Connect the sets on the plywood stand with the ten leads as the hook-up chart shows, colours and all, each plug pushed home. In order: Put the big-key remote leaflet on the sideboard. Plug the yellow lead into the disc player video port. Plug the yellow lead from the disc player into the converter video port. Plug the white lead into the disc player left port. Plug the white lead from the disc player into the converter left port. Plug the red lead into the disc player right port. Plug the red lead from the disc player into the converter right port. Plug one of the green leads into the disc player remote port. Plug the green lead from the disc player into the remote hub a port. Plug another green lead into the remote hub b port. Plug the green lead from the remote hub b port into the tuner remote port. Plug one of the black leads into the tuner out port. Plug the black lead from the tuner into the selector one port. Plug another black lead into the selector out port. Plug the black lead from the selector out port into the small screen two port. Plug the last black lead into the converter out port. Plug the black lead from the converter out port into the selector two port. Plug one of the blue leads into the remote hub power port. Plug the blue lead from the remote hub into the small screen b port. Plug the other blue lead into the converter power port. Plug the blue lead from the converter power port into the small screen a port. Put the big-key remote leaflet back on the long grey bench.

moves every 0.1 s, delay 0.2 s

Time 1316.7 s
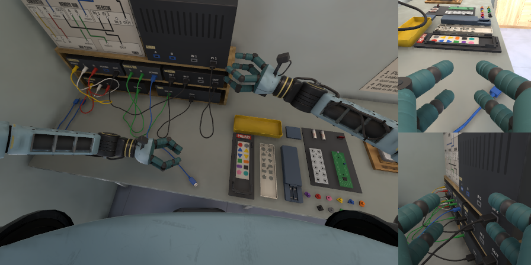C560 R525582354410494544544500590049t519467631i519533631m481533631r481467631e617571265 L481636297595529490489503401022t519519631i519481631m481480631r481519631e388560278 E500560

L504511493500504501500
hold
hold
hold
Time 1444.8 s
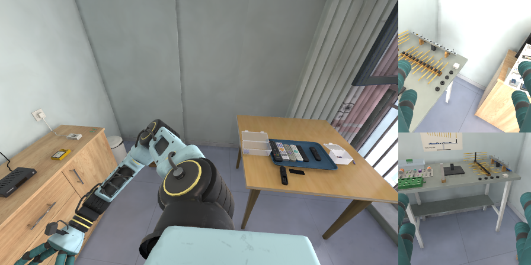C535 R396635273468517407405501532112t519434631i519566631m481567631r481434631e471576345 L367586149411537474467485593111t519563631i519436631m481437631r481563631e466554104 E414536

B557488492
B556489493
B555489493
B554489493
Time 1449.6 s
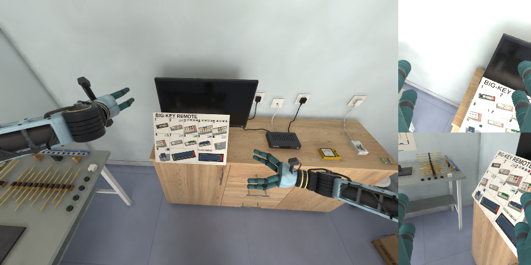C546 R550631331408517534535501594112t519434631i519566631m481567631r481434631e620571254 L426582363477537590594485531111t519563631i519436631m481437631r481563631e379550265 E506546

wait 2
L501499500501500499500
L506499503502502496500
L513498507504504492500
L523497513507507486500
L533496517509510479500
L544496520510513472500
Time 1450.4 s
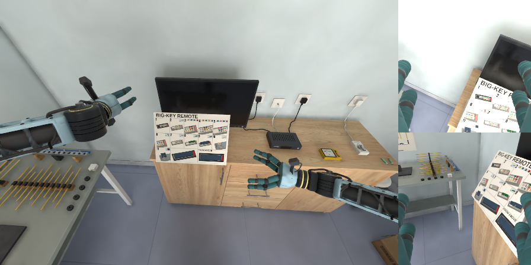C546 R550631331408517534535501594112t519434631i519566631m481567631r481434631e620571254 L428582365480536591594481529111t519563631i519436631m481437631r481563631e379550266 E506546

L556497520509518466500
L567499517506522461500
L576503511501527456500e513506521
L585509501493531453500e514507523
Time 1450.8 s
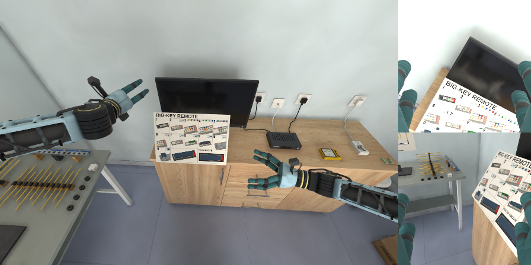C546 R550631331408517534535501594112t519434631i519566631m481567631r481434631e620571253 L444580372504528596585449511111t519563631i519436631m481437631r481563631e382551272 E506546

Re499501501 L590516489484535453500e517510524
L591523476474538455500e518514524
L587528463464540460500e520516524
L579532450456541468500e521513523
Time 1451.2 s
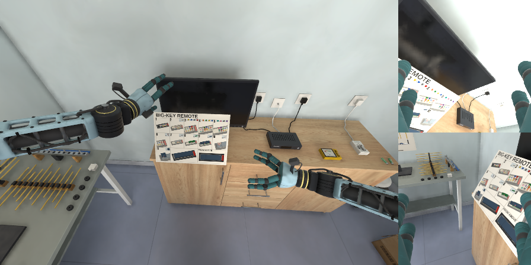C546 R550631331408517534535501594112t519434631i519566631m481567631r481434631e620571253 L472582372547521585550414494111t519563631i519437631m481437631r481563631e387554279 E506546

L565531442451539479500e522508522
L548533437447536492500e521508520
L528538438444530507500e521506519
L507545443444522521500e521504518
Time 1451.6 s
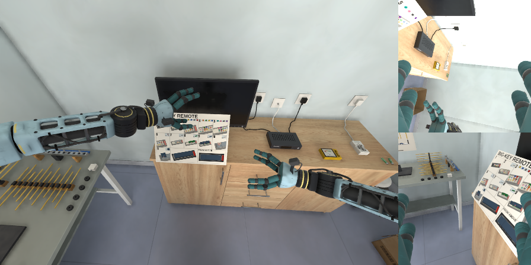C546 R550630331408517534535501594112t519434631i519566631m481567631r481434631e620571253 L495589360582526551520403516111t519563631i519437631m481437631r481563631e392557284 E506546

L487549451446513533500e521501518
L470549461450504542500e521501517
L457545471455495549500e521501516
L448538481462487553500e521500515
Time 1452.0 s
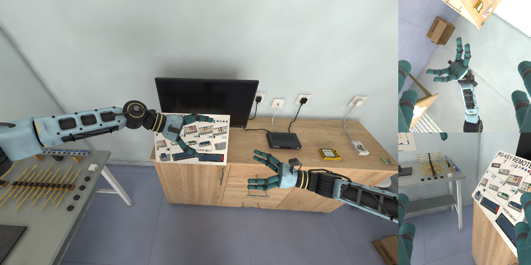C546 R550631331408517534535501594112t519434631i519566631m481567631r481434631e620572253 L500605339582557497545438564111t519563631i519437631m481437631r481563631e399558291 E506546

L444530489470482554500e521499514
L443521495477478552500e520499513
L445513500484477549500e518499511
L450507502490477544500e516500510
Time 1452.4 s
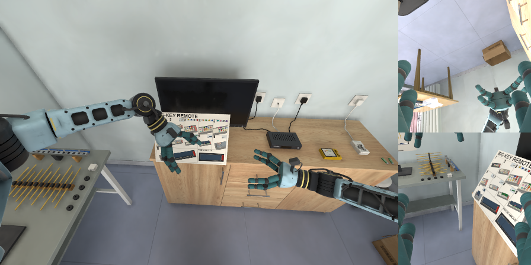C546 R550631331408517534535501594112t519434631i519566631m481567631r481434631e620571253 L485618333545586475552498585111t519563631i519437631m481437631r481563631e404558295 E506546

L457502503494480538500e514500508
L466499502497483530500e512500507
L476497502499488522500e509499505
L485498500500492514500
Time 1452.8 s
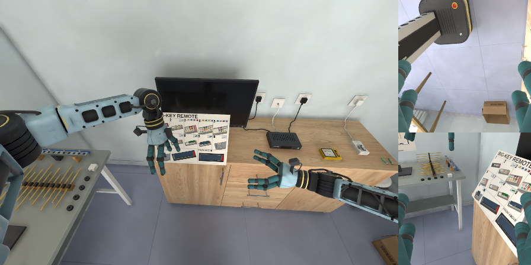C546 R550631331408517534535501594112t519434631i519566631m481567631r481434631e620571253 L470622334513594470527526593111t519563631i519437631m481437631r481563631e407558296 E506546

L492498500
hold
hold
hold
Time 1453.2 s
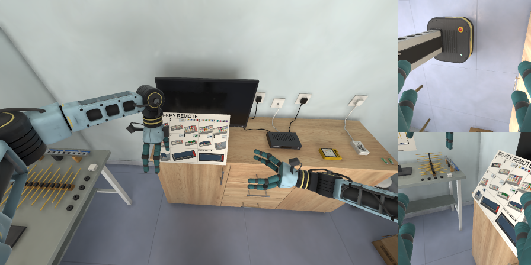C546 R550631331408517534535501594112t519434631i519566631m481567631r481434631e620571253 L464622335498595469511531594111t519563631i519437631m481437631r481563631e408558297 E506546

hold
B503499500
B510497501
B517495501
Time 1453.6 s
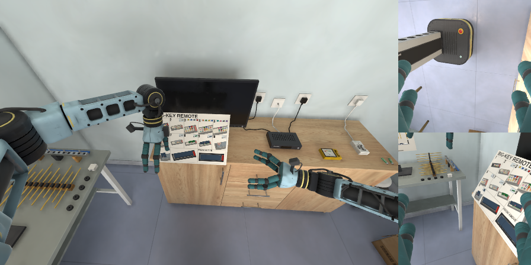C546 R550630331408517534535501594112t519434631i519566631m481567631r481434631e620571253 L463621335497595469511531595111t519563631i519437631m481437631r481563631e409558298 E506546

B524492501
B531490501
B537489502
B541487502
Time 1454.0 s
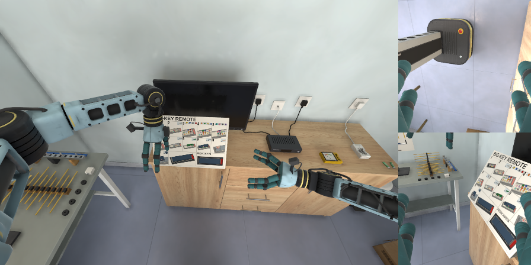C546 R550630332408517534535501594112t519434631i519566631m481567631r481434631e620572254 L463622336497595469511531595111t519563631i519437631m481437631r481563631e410558299 E506546

B545486503
B549485503
B551484503
B552484502
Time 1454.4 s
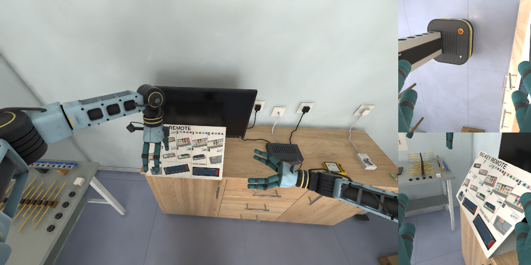C546 R550630331408517534535501594112t519434631i519566631m481567631r481434631e619571251 L463621336497595469511531595111t519563631i519437631m481437631r481563631e408558296 E506546

B552484502
B551484503
B549484503
B546486502
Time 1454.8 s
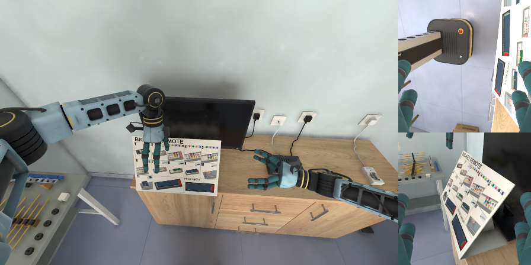C546 R550631331408517534535501594112t519434631i519566631m481567631r481434631e619571250 L463622335497595469511531595111t519563631i519437631m481437631r481563631e408558295 E506546

B542487502
B536489502
B531490502
B525492501
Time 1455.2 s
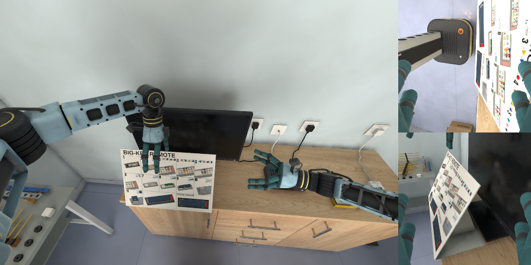C546 R550631330408517534535501594112t519434631i519566631m481567631r481434631e619571250 L463622335497595469511531595111t519563631i519437631m481437631r481563631e407558295 E506546

B518495501
B510497501
hold
hold
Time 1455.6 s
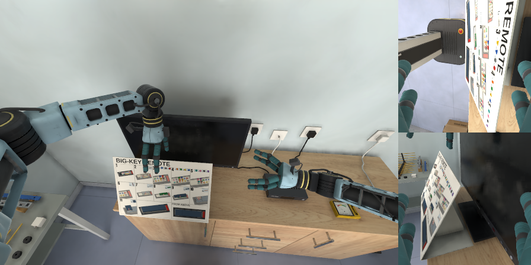C546 R550631330408517534535501594112t519434631i519566631m481567631r481434631e619571251 L463622334497595469511531594111t519563631i519437631m481437631r481563631e408558296 E506546

hold
hold
hold
L500504505t500498500i500503500m500502500r500498500
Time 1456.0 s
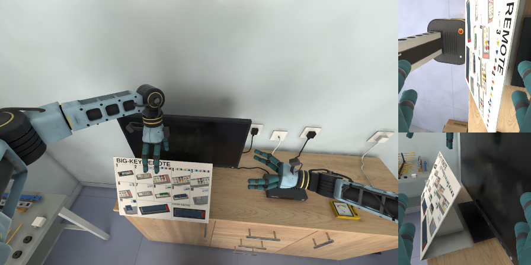C546 R550630331408517534535501594112t519434631i519566631m481567631r481434631e620571253 L463621335497595470511531595111t519563631i519437631m481437631r481563631e409558298 E506546

L500508507501500500500t500490500i500512500m500511500r500489500
L500513510502500500500t500489500i500513500m500511500r500488500
L500518513503500500500t500489500i500512500m500511500r500489500
L499523514t500490500i500512500m500510500r500489500
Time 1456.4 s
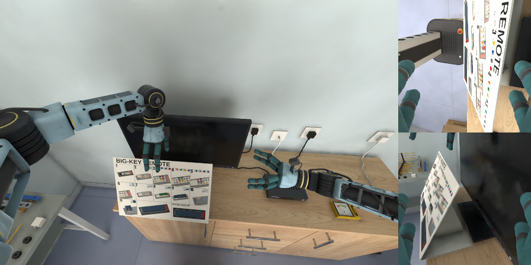C546 R550631331408517534535501594112t519434631i519566631m481567631r481434631e620571253 L463623337497595470511531595098t519557632i519443631m481443632r481557631e409558298 E506546

L499525514502500499500t500489500i500512500m500511500r500489500
L500526513t500489500i500512500m500511500r500489500
L500526510t500489500i500512500m500510500r500489500
L500523506t500490500i500505500m500511500r500489500
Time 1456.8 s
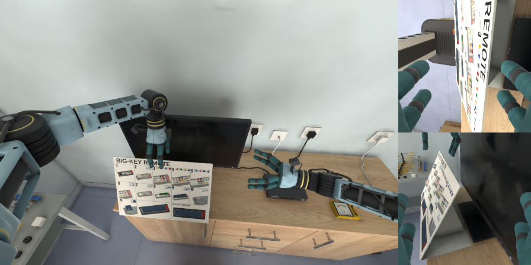C546 R550630331408517534535501594112t519434631i519566631m481567631r481434631e620571253 L463630342497596471511529595070t519544632i519457631m481455632r481544631e413561299 E506546

L499519503t500496500i500505500m500504500r500496500
L499512501t500497500i500503500m500505500r500495500
Lt500497499i500505499m500504499r500496499
L499502499t500493498i500510498m500510498r500490498
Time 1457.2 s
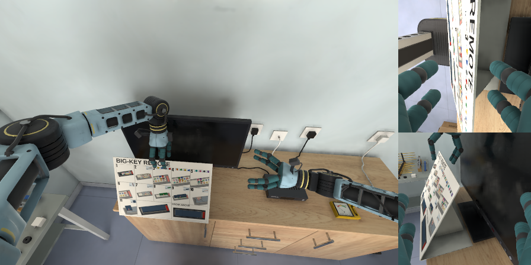C546 R550630331408517534535501594112t519434631i519566631m481567631r481434631e620571253 L463638344498596472511528595052t519534632i519466631m481465632r481535631e417565300 E506546

Lt500498499i500503499m500503499r500497499
Lt500501500i500498500m500499500r500501500
Lt500503501i500496501
Lm500498501
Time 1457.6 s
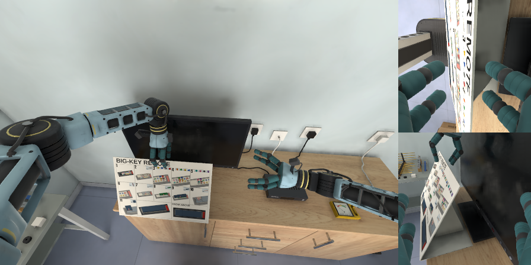C546 R550630331408517534535501594112t519434631i519566631m481567631r481434631e620571253 L463639344498596472511528595043t519530630i519471630m481470630r481529630e417565300 E506546

L499501499i500499501
L498503498t500499500i500501500m500501500r500499500
L498505498t500496499i500506499m500506499r500494499
L498506498t500499500i500501500m500501500r500500501
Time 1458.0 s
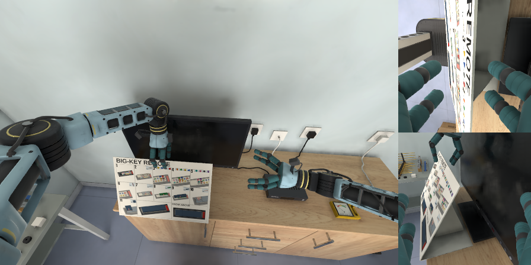C546 R550630331408517534535501594112t519434631i519566631m481567631r481434631e620571253 L463639344498596472511528595048t519532631i519468631m481468631r481531631e417565300 E506546

L498507498t500496500i500505500m500506500r500495500
L499507498501499500500t500499500i500501500m500501500r500500501
L499507498i500500501m500499500
L499507497t500499500i500500501m500499500
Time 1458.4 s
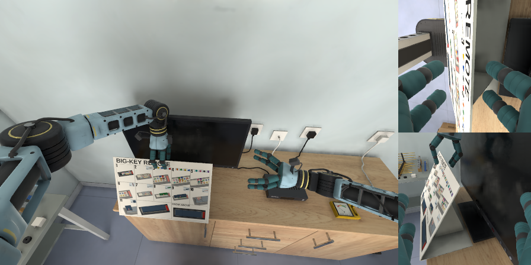C546 R550630331408517534535501594112t519434631i519566631m481567631r481434631e620571253 L463641344498596472511528595040t519529631i519472631m481472631r481528631e417566300 E506546

L498507497
L498508497m500501500
L498508497t500499500i500503499m500503500r500497499
L498507497t500496499i500509498m500508499r500491498
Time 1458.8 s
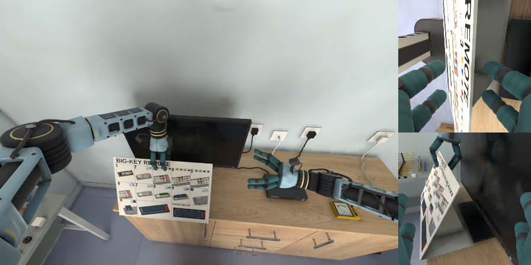C546 R550630331408517534535501594112t519434631i519566631m481567631r481434631e620571253 L463643344498596473510527596039t519528631i519472632m481472631r481528631e417567300 E506546

L498506497t500499500i500503499m500502500r500497499
L498506497i500499500r500500501
L499505497r500503501
L499504497
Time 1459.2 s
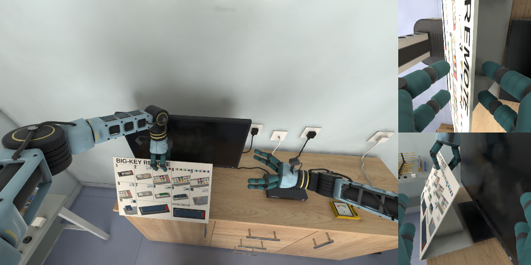C546 R550630331408517534535501594112t519434631i519566631m481567631r481434631e620571253 L462646343498596473510527596033t519526631i519477630m481476631r481524630e416568299 E506546

hold
hold
hold
L499500499
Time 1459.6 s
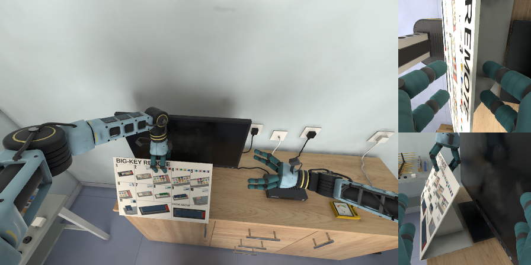C546 R550630331408517534535501594112t519434631i519566631m481567631r481434631e620571253 L462647343498596473510527596036t519526631i519474631m481475631r481526631e416569299 E506546

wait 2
Lt500496500i500504500m500504500r500495500
hold
Lt500496500i500504500m500505500r500495500
Lt500496500i500504500m500504500r500495500
Lt500496500i500504500m500504500r500495500
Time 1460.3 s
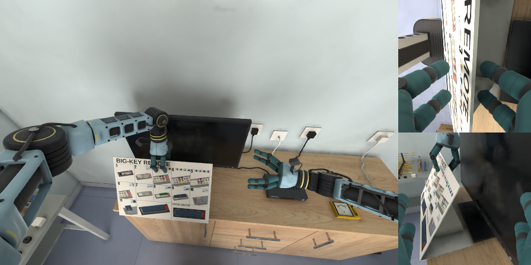C546 R550630331408517534535501594112t519434631i519566631m481567631r481434631e620571253 L462647343498596473510527596029t519523631i519477631m481478631r481522631e416569299 E506546

Lt500496500i500504500m500504500r500495500
Lt500496500i500504500m500504500r500495500
Lt500496500i500504500m500504500r500495500
Lt500496500i500504500m500504500r500495500
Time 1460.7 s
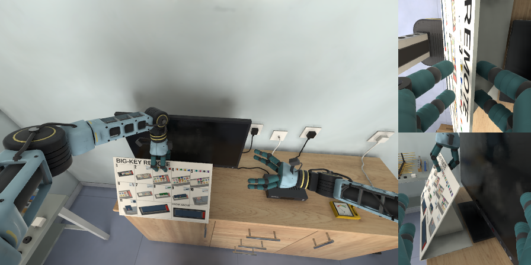C546 R550630331408517534535501594112t519434631i519566631m481567631r481434631e620571253 L462647343498596473510527596019t519517631i519482631m481483631r481516631e416569299 E506546

Lt500496500i500504500m500504500r500495500
Lt500496500i500504500m500504500r500495500
Lt500496500i500504500m500499500r500495500
Lt500496500i500504500r500495500
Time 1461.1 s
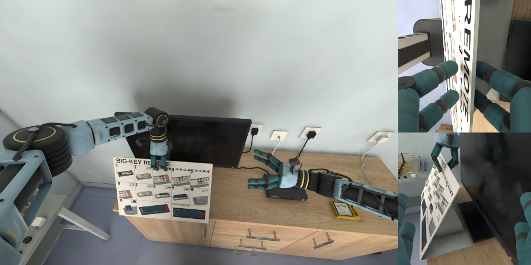C546 R550630331408517534535501594112t519434631i519566631m481567631r481434631e620571253 L462647343498596473510527596010t519512631i519487631m481487631r481510631e416569299 E506546

Lt500496500i500504500r500495500
Lt500496500i500504500r500499500
Lt500496500i500499500m500499500
Lt500498499i500504498m500504499r500494497
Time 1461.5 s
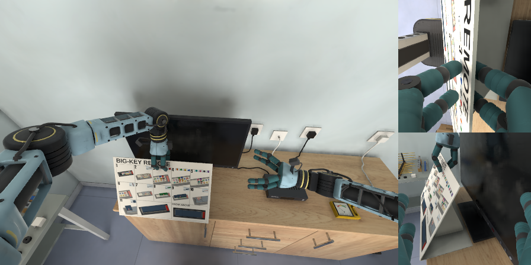C546 R550630331408517534535501594112t519434631i519566631m481567631r481434631e620571253 L462647343498596473510527596002t519508631i519490631m481486631r481507632e416569299 E506546

Lt500491495i500516492m500517493r500481490
Lt500484491i500527484m500527486r500472483
Lt500483490i500531481m500526485r500471481
Lm500524486
Li500529482
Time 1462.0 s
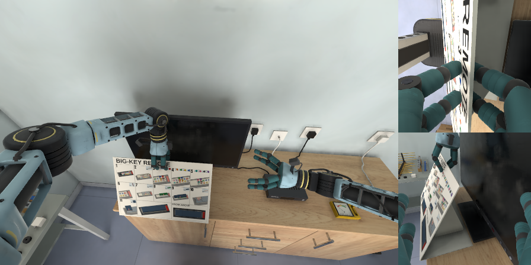C546 R550630331408517534535501594112t519434631i519566631m481567631r481434631e620571253 L462647343498596473510527596000t519505630i519492630m481491629r481504630e416569299 E506546

hold
L499499498
L499498497
L498498495
L498497493
L497496492
L497496492
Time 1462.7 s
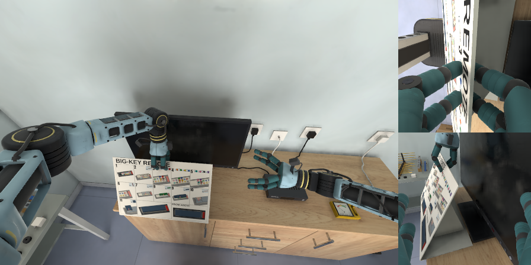C546 R550630331408517534535501594112t519434631i519566631m481567631r481434631e620571253 L462647342498596473510527596000t519505630i519492630m481491629r481504630e415569299 E506546

L498496492500501500500
L499495492
L499495492
L499495492
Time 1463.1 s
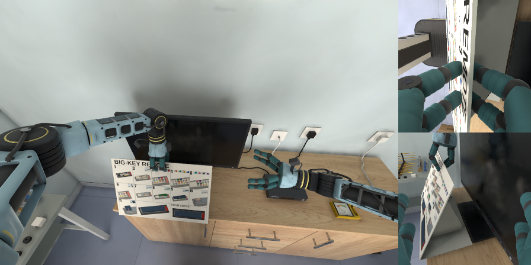C546 R550630331408517534535501594112t519434631i519566631m481567631r481434631e620571253 L462646340498596473510527596000t519505630i519492630m481491629r481504630e414568298 E506546

L499496491
L499496491
L499496491
L499496491
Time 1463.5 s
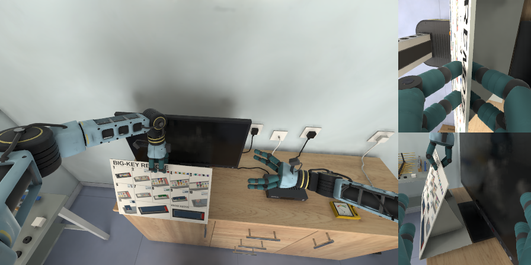C546 R550630331408517534535501594112t519434631i519566631m481567631r481434631e620571253 L462645337498596473510527596000t519505629i519492630m481491629r481504630e412567297 E506546

L499496492
L499496492
L499495492
L498495492
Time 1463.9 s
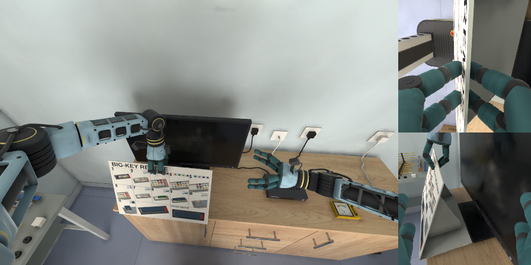C546 R550630331408517534535501594112t519434631i519566631m481567631r481434631e620571253 L461644335498596473510527596000t519505629i519492630m481491629r481504630e410567296 E506546

L499496492
L499496492
L499496491
L498496491
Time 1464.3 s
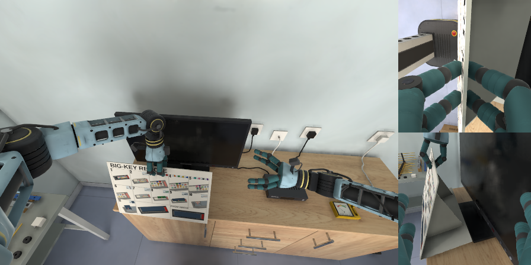C546 R550630331408517534535501594112t519434631i519566631m481567631r481434631e620571253 L461643333498596473510527596000t519505629i519492630m481491629r481504630e408566296 E506546

L498496491
L498496492
L498495493
L498495493
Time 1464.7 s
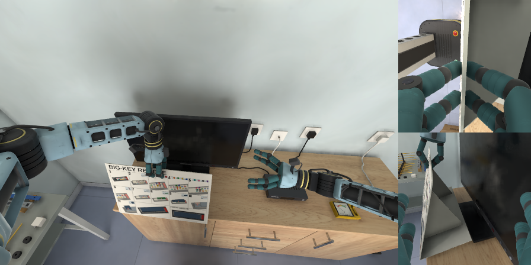C546 R550630331408517534535501594112t519434631i519566631m481567631r481434631e620571253 L461642330498596473511527596000t518505629i519492630m481491629r481504630e406566295 E506546

L498495493i500529481m500525484r500473482
L499496492
L499496492
L499496491
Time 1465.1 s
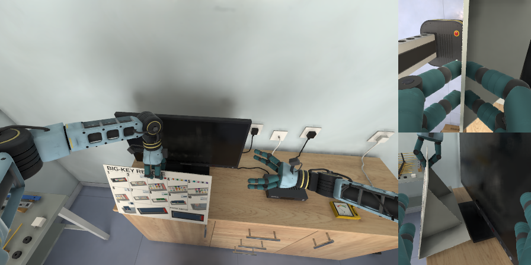C546 R550630331408517534535501594112t519434631i519566631m481567631r481434631e620571253 L461641329498596473511527596000t518505629i519492630m481491629r481504630e405565294 E506546

L499495492
L499494492
L499494493
L499494492
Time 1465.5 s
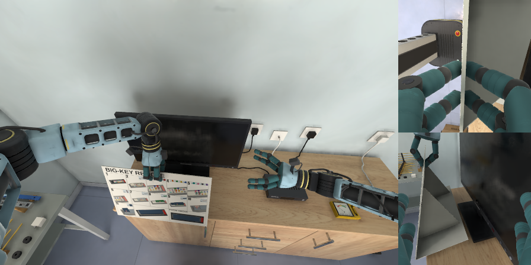C546 R550630331408517534535501594112t519434631i519566631m481567631r481434631e620571253 L460640326498596473511527596000t518505629i519492630m481491629r481504630e403565293 E506546

L499494492
L499494492
L499494492
L500494492
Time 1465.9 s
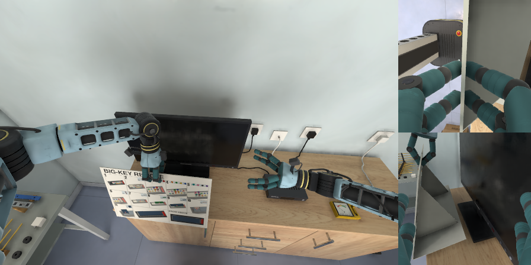C546 R550630331408517534535501594112t519434631i519566631m481567631r481434631e620571253 L460638324498596473510527596000t518505629i519492630m481491629r481504630e402564292 E506546

L500494493
L499493493
L499493493
L499493493
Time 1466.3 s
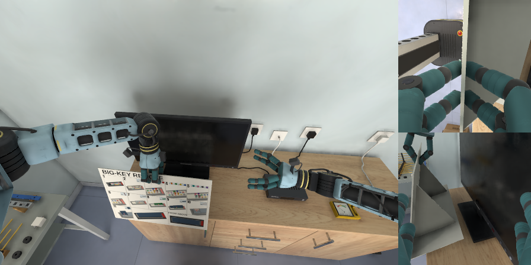C546 R550630331408517534535501594112t519434631i519566631m481567631r481434631e620571253 L460637322498596473511527596000t518505629i519492630m481491629r481504630e401564291 E506546

L499493493
L499493494
L500493494
L500493494
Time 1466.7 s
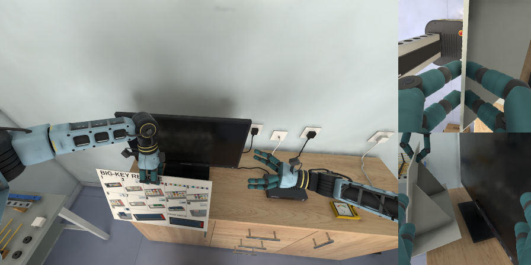C546 R550630331408517534535501594112t519434631i519566631m481567631r481434631e620571253 L460635320498596473511527596000t518505629i519492630m481491629r481504630e399563290 E506546

L500492494
L500492494t500485492m500526484r500474483
L500493494
L500495495
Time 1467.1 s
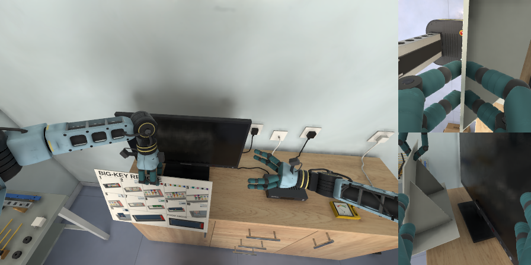C546 R550630331408517534535501594112t519434631i519566631m481567631r481434631e620571253 L460633319498596473510527596000t518505629i519492630m481491629r481504630e398562290 E506546

hold
hold
L500498498
hold
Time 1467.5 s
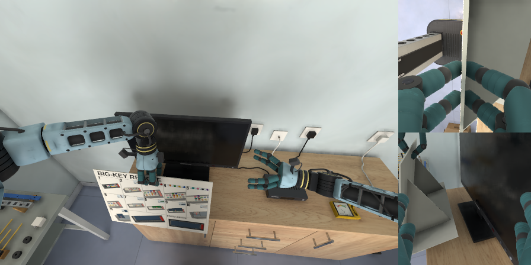C546 R550630331408517534535501594112t519434631i519566631m481567631r481434631e620571253 L460632318498596473511527596000t518505629i519492630m481491629r481504630e398562290 E506546

hold
L500496499
L500493499
L500488500
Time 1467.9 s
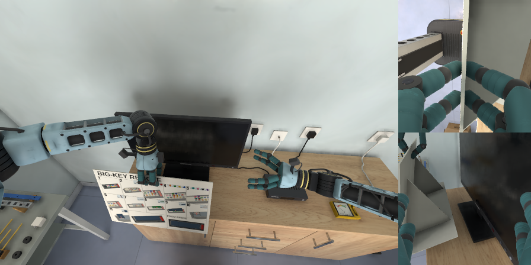C546 R550630331408517534535501594112t519434631i519566631m481567631r481434631e620571253 L460632318498596473511527596000t518505629i519492630m481491629r481504630e398562289 E506546

L499484501
L499481501
L500480501e501490502
L500480500
